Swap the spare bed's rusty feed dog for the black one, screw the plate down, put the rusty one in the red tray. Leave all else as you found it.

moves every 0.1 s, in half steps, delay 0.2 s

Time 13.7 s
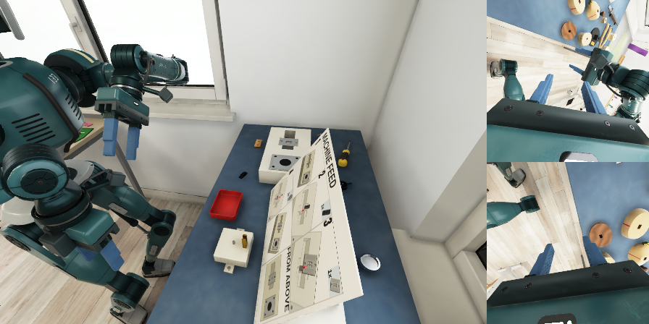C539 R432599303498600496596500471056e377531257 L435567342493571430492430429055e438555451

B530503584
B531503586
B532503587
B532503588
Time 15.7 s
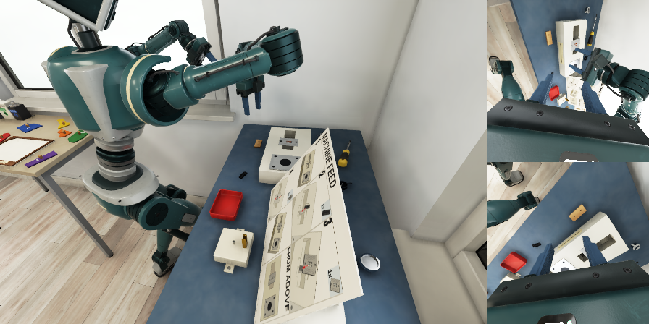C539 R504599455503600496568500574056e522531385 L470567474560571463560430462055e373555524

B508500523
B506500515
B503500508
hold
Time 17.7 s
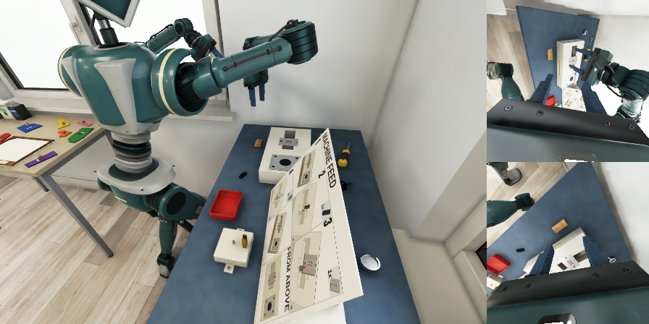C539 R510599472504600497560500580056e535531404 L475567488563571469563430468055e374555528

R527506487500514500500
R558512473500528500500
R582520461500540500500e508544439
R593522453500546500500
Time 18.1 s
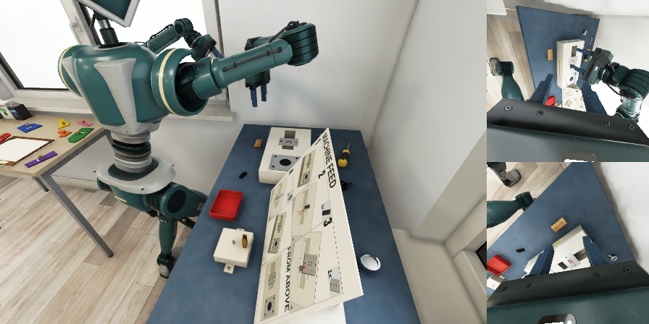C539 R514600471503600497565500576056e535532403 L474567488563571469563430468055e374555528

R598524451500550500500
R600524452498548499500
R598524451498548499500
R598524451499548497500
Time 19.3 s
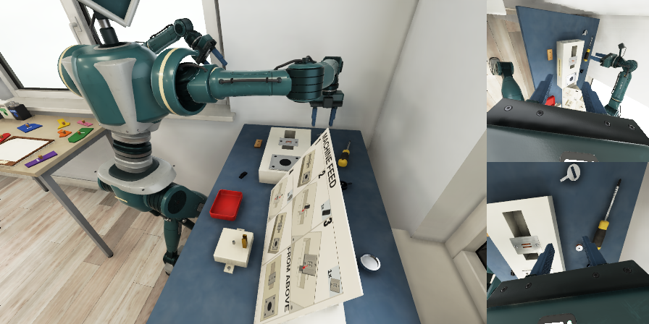C539 R575614441498600495599501483055e535548381 L475567488563571469563430468055e374555528

R579550464499538497500
R557572475498528499500
R530578488500516500500
R510568498
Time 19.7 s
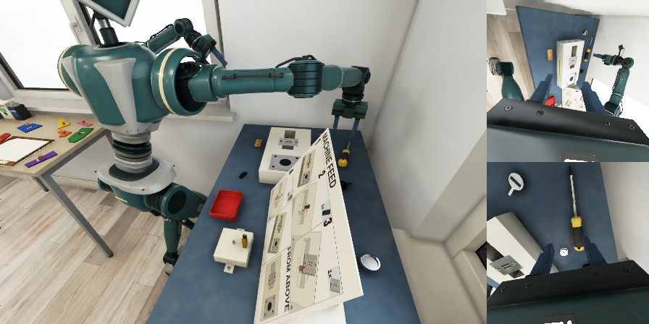C539 R592622432497600495589500454055e536548387 L475567488563571470563430468055e374555528

R501542503
hold
hold
hold
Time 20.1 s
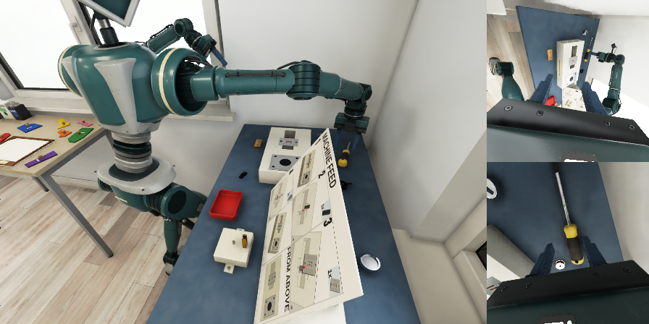C539 R595634431497600496586501450055e538553395 L475567488563571469563430468055e374555528

hold
R506518496500498500497
R513534496500496500495
R513538497
R507532499500498500497
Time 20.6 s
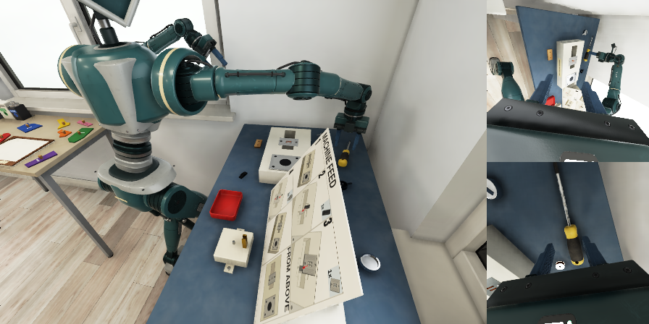C539 R595635431497600496587500450051e538553395 L474567488563571469563430468055e374555528

R503528499
R501528498
R501518498
hold
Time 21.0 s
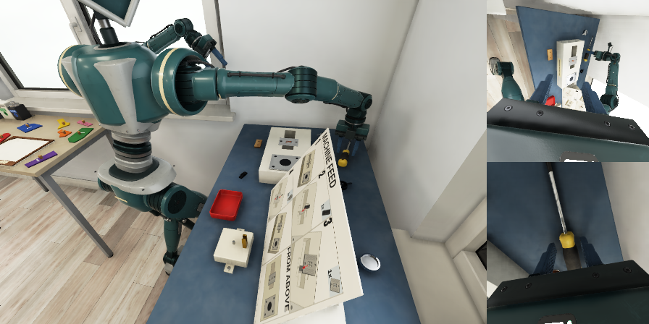C539 R597642431497600496588501452047e538557400 L475567488563571469563430468055e374555528

hold
R500500500499500497460
R500500500498500499460
R498500499500502500460
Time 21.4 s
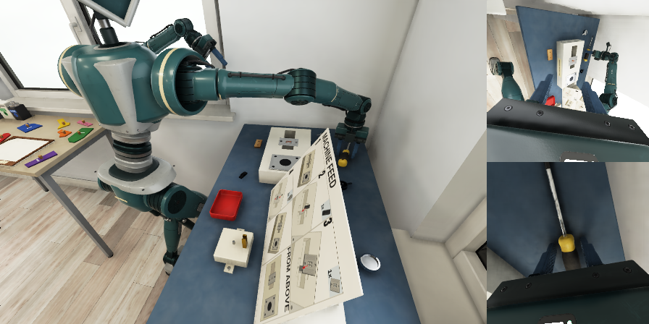C539 R597644431497600496588501452047e537559401 L475567488563571469563430468055e374555528

R500500500500500500462
R500500500500500500500
hold
hold
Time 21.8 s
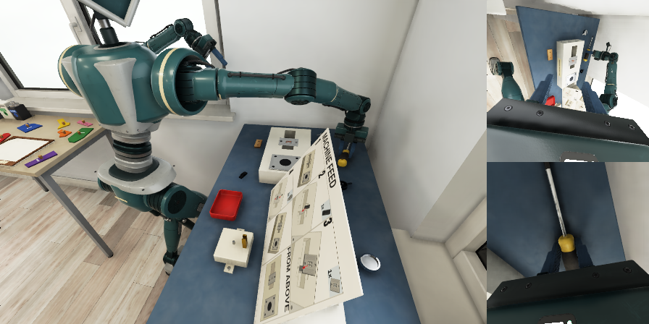C539 R597644431498600495587500451028e537558401 L475567488563571469563430468055e374555528

hold
R499474502
R499448502
R500424500
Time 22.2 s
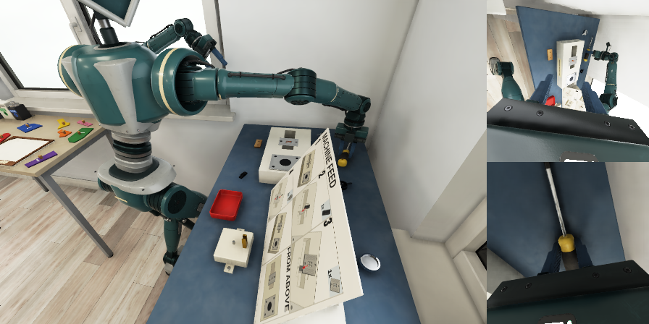C539 R597644431497600495587500452027e537559401 L475567488563571469563430468055e374555528

R498416499
R494412504500494500500
R483416507497480501500
R457430519491450500500
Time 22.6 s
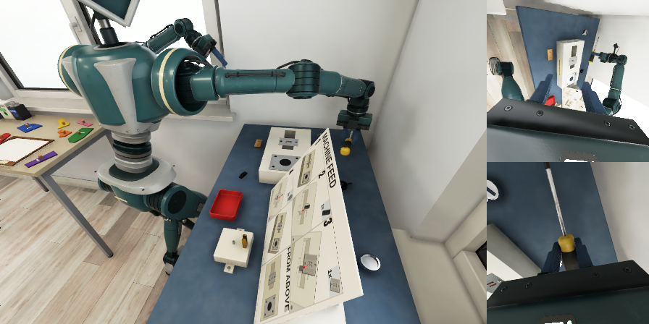C539 R597628431498600495588500452027e538552395 L475567488563571469563430468055e374555528

R432448528486420497500
R418460535484402496500
R417468536483398498500
R417472541484398496500
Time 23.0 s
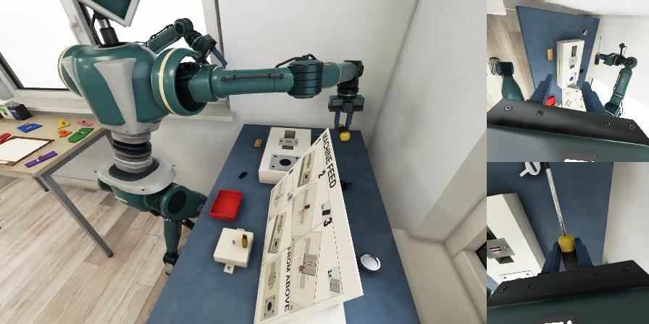C539 R586615435503599488600496492027e536548386 L475567488563571469563430468055e374555528

R417474541485398495500
R419472542486398493500
R423474542489396490500
R427476544493396487500
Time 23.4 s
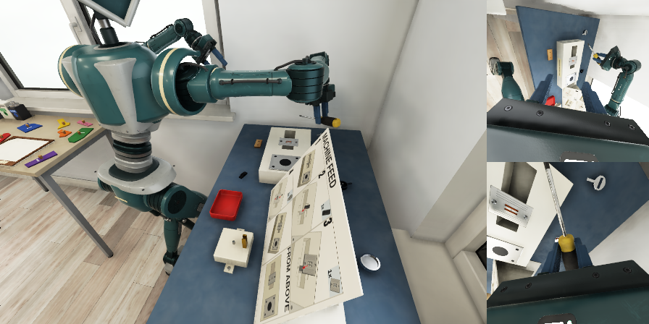C539 R569609443518597484579495562027e535548381 L475567488563571469563430468055e374555528

R427476544496398487500
R427476544498398486500
R426476545501398485500
R426476545504398484500
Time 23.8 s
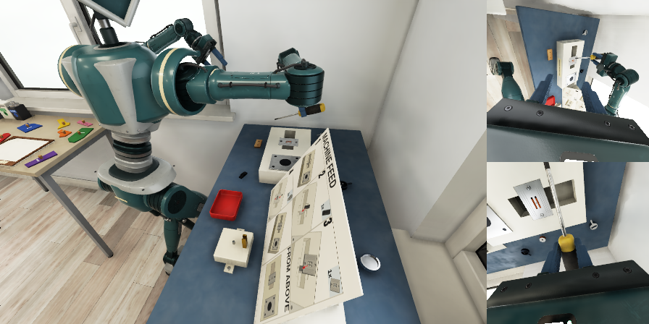C539 R553604452534594499516495599027e534549378 L475567488563571469563430468055e374555528

R423474546505396485500
R420474547507396486500
R417476545508398488500e488516471
R415476545511398492500
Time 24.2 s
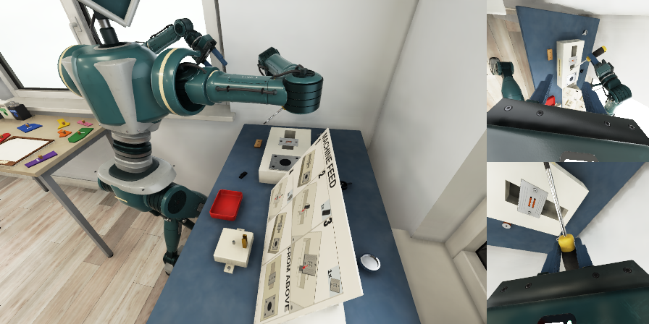C539 R538599461535589529444495583027e532551372 L475567488563571469563430468055e374555528

R413474544513396496500
R412472541516396499500
R409474539519396503500
R410474537518396505500
